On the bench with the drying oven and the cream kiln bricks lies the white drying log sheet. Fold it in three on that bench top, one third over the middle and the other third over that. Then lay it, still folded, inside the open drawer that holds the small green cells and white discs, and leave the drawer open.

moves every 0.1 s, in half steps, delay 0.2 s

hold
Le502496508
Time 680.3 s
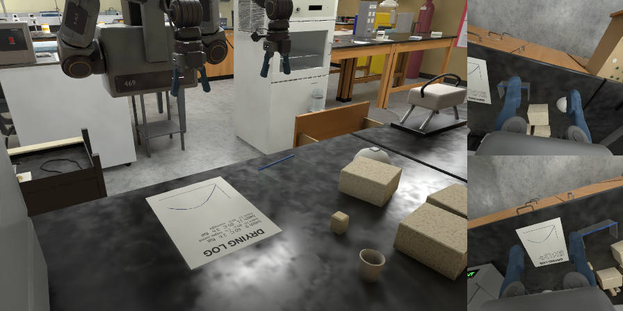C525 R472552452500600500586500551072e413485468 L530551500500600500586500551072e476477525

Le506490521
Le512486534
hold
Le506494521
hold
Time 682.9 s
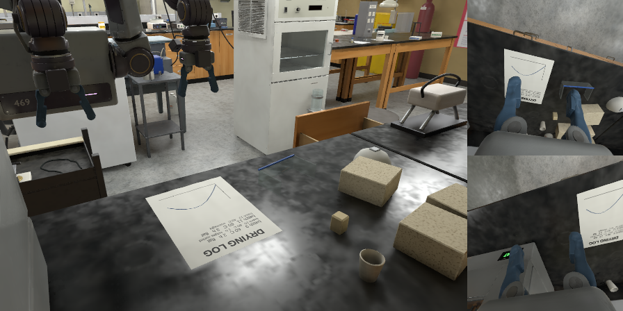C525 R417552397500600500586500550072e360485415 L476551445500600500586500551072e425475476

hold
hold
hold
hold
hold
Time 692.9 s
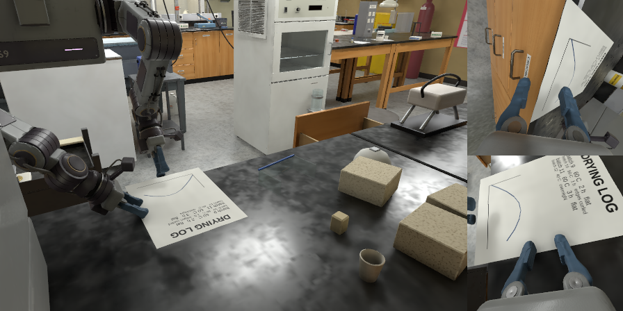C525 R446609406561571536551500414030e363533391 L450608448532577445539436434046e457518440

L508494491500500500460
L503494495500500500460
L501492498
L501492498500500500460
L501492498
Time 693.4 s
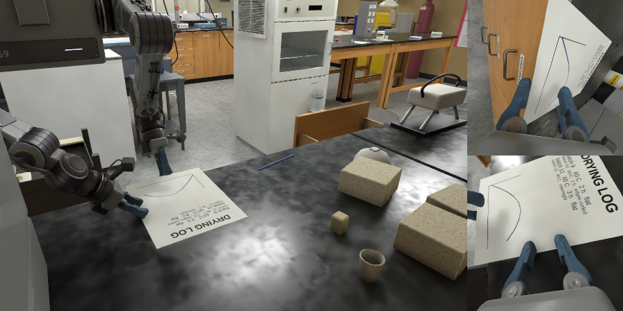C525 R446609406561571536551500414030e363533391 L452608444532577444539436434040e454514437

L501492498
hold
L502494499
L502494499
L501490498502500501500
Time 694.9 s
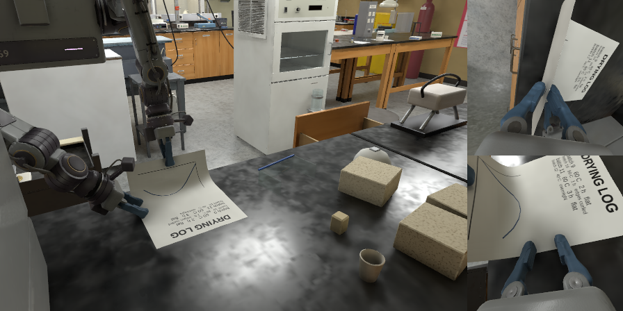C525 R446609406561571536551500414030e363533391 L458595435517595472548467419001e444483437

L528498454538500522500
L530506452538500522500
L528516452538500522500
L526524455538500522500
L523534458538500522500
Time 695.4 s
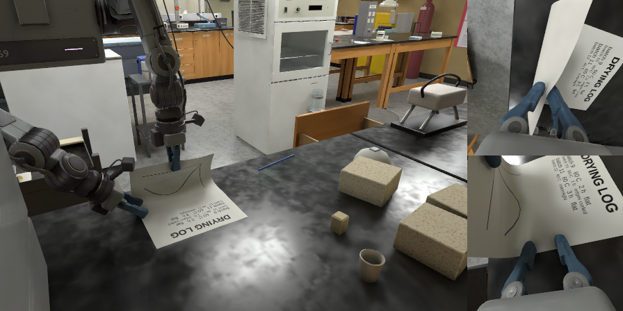C525 R446609406561571536551500414030e363533391 L464593424499600502551502414001e447483438

L522542462535500521500
L519554465535500521500
L518562470535500519500
L513558480525500514500
L509546489
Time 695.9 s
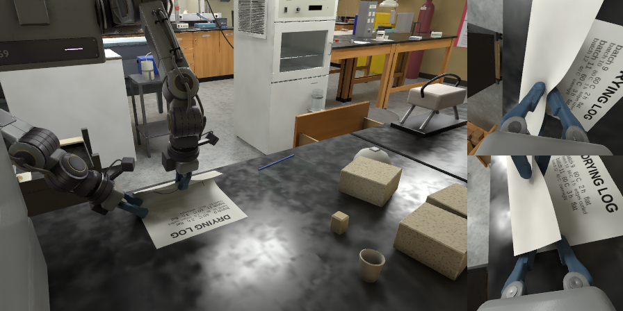C525 R446609406561571536551500414030e363533391 L469602415483594529548534419001e454507437

L503530495
hold
hold
hold
L500500500
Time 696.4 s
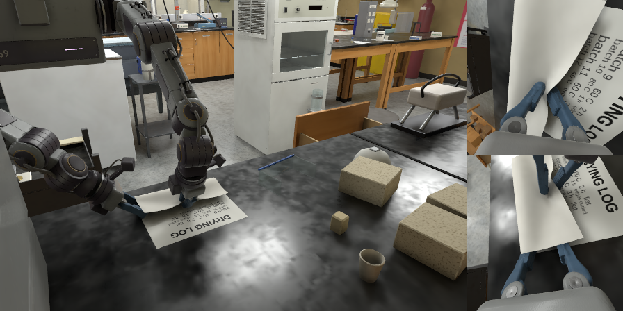C525 R446609406561571536551500414030e363533391 L470609413479591537546542422001e455519439

hold
R498502501
R498496501
R493488498500500500520
R473480487
R456472477
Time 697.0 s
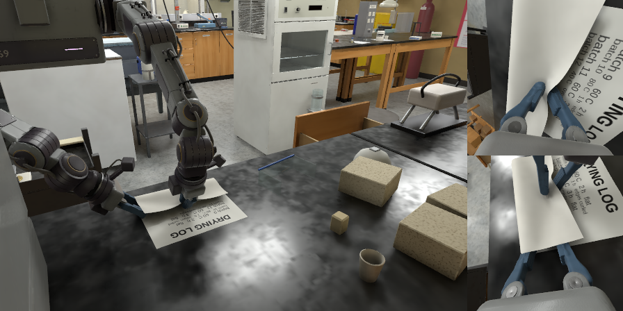C525 R446608406561571536551500414030e362533390 L470609413479591536546542422001e455519439

R463456481
R486444496
R528454517
R556480534
R561520537
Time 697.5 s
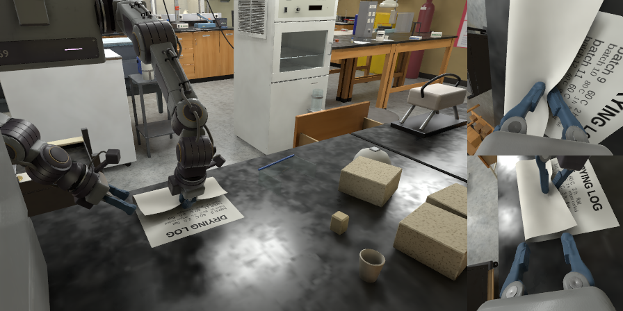C525 R440600403561571535550500414050e356527384 L470609413479591536546542422001e455519439

R546550528
R523560514
R508554506 L500500500
R501536502 L500496500
L500490500500500500540
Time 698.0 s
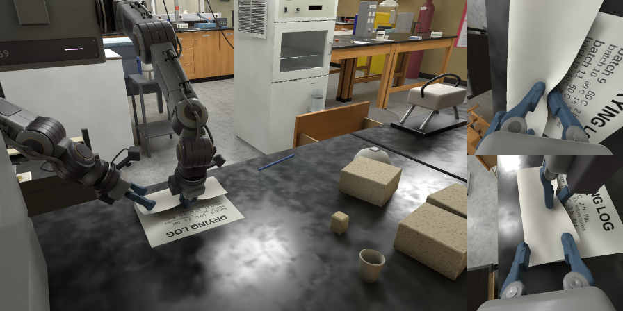C525 R450605409561571536551500414050e365531392 L470609413479591536546542422001e455519439

L500486500496500499540
L502486499493500496540
L505486494488500493540
L507486488485500490540
R500506500 L511484482478500488534
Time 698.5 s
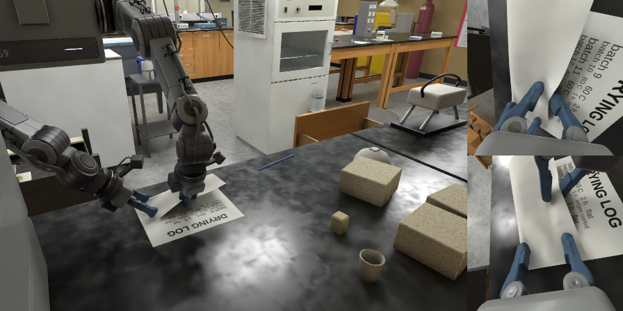C525 R450609409561570536551500414050e366534394 L470607413480592534547540421008e455515438

L514482477473500485500
L513470482470500484500
L511456488470500482500
L504442507472500483500
L495440526475500484500
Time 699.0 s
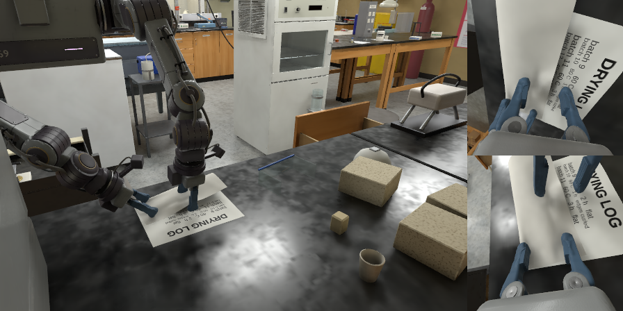C525 R450609409561570536551500414050e367534394 L473603409490598517550520415050e453501436

L483456551480500489500
L473480564487500491500
L473514558493500496500
L480542539
L489562520
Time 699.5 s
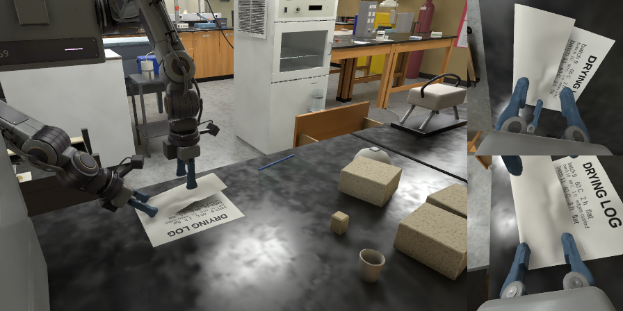C525 R450609409561570536551500414050e367534394 L470594417499600500551501414050e448485438

L495570510
L497566503
L501554502
L503536503
L510518505
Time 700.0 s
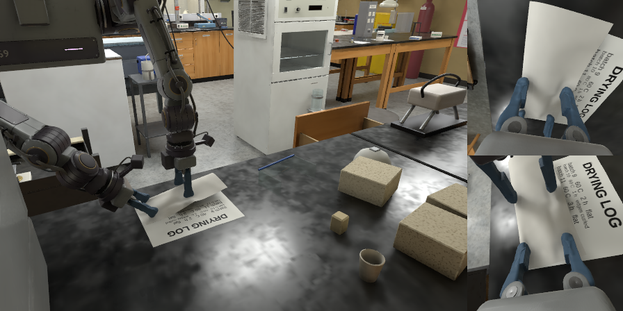C525 R450609409561570536551500414050e367534394 L468607420499600500551500414050e450496436

L524508518
L542504530
L555504540
L560504543
L561504545
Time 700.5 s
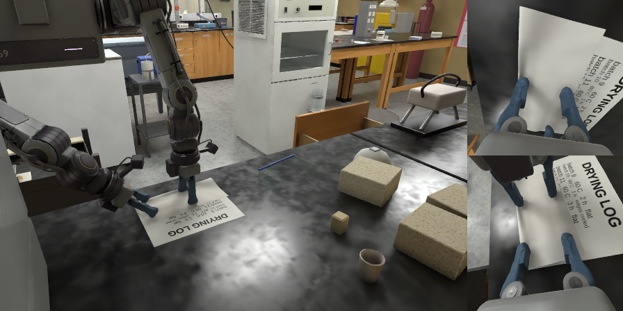C525 R450609409561570536551500414050e367534395 L473610423499600499551500414050e454498437

L558504542
R496506499 L550504537
R496504499 L539504528
R496490499 L524504518
R489476497499500502490
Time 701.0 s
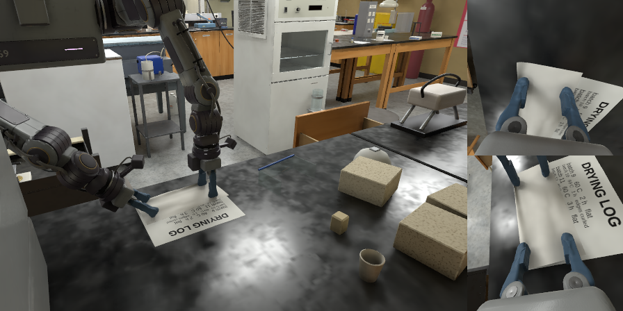C525 R450609409561570536551500414050e367534395 L484610430499600499551500414050e460500441

R461458488500500500490
R430448481500500500480 L501504504
R398452480
R379462485
R372476491
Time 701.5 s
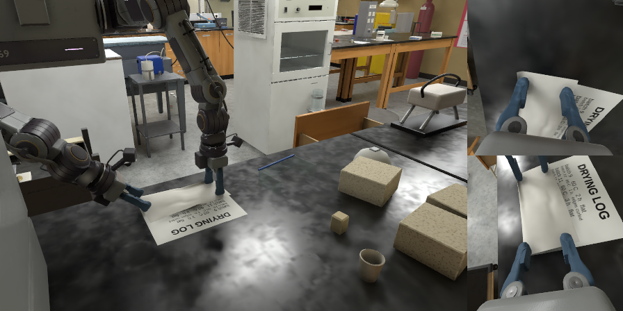C525 R445603407561571536551500414044e361530387 L486610432499600500551500414050e461500442

R378486496
R413494500
hold
R484500503
hold
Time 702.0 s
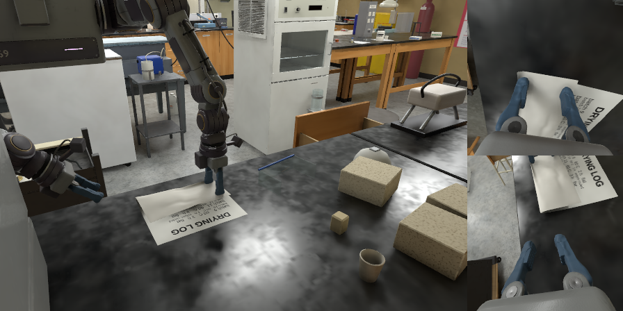C525 R420597405561571535550499414030e337523376 L486610432500600500551500414050e461500442

hold
R474502491 L486504508502482499500
R450502479 L471504517502464499500
R431502472 L452504522502444499500
R427502469 L440504522500434500500e499480502
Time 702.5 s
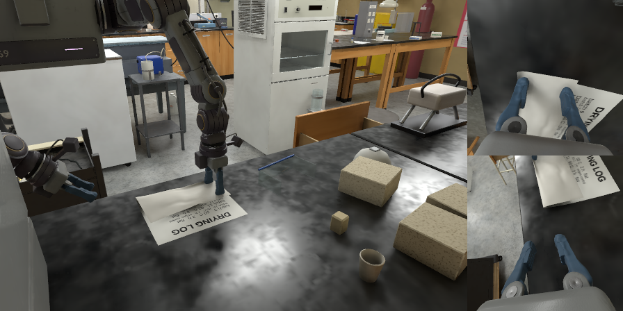C525 R417597404561571536551500414030e334522375 L486610432500600500555500416050e461499442

R428500469 L430504518500424500500e501482504
R431502470 L423504514500416500500
R451502481 L414504506500408500500
R472502491 L410504497500404500500
L407504487500400500500
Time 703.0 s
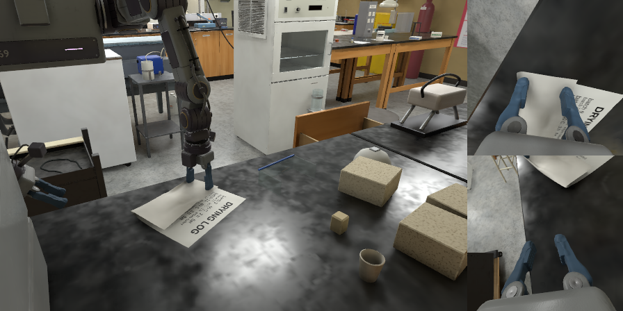C525 R402597398561571536551500414030e321519374 L473610436500600500589500455050e461495442

L406504477500396500500
L411504465500392500500
L416504456500390500500
L424506445500388500500
L433506440500388500500
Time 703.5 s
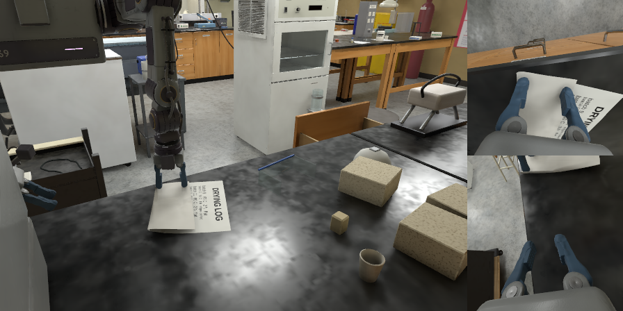C525 R400598397561571536551500414030e320519374 L456610433500600500598500520050e458494440

L446506436500388500500
L460506435500390500500
L473506437499394498500
L485506440499398498500
L498506449500402500500
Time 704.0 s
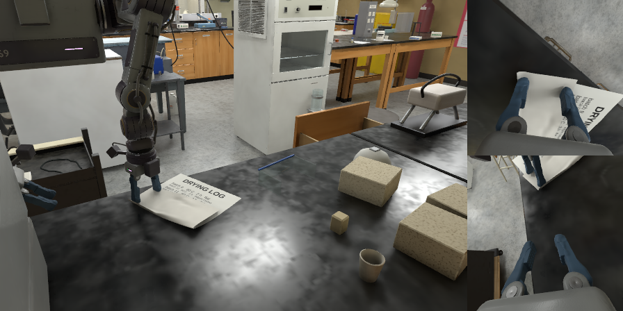C525 R400598397561571536551500414030e320519374 L444610421500600500553500585050e455498438

L508506456500406500500
L515506465500412500500
L519506474500420500500
L522506481500430500500
L523506487500440500500
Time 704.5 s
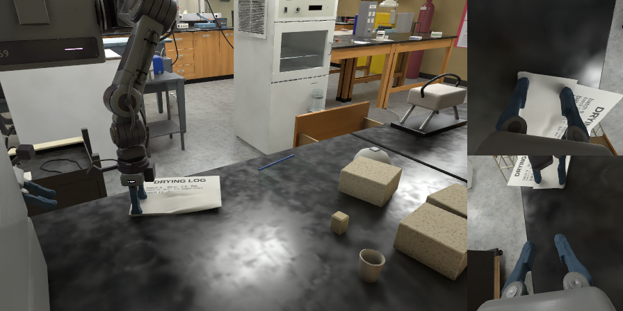C525 R400598397561571536551500414030e320519374 L443610410500600500479500598050e457504438

L517506493500460500500
hold
hold
hold
R500500500
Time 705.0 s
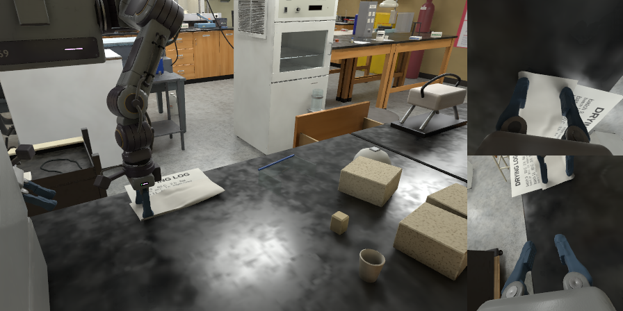C525 R400598397561571536551500414030e320519374 L447610407500600500449500586050e459506440

hold
L501496502
L501482502
L504470507502518499494
L509466516502554499496
L515468525502584499500
L517472529500600500500
